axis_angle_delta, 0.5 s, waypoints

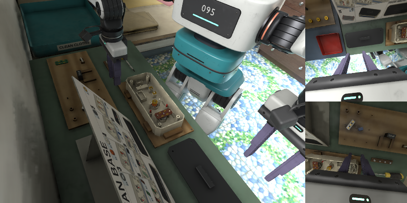R 415 -160 80, 0 0 -100, -32 -95 0, 36. L 438 360 189, 0 0 -100, -33 -94 0, 50. Base. Camera 765 289 583, -54 -40 -74, -67 74 9

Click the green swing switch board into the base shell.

right position: 3.2 -18.2 -0.2; rotation: -0.73 0.21 -0.65 0.7
left position: 0.0 0.0 0.0; rotation: 1.00 0.04 0.05 0.1
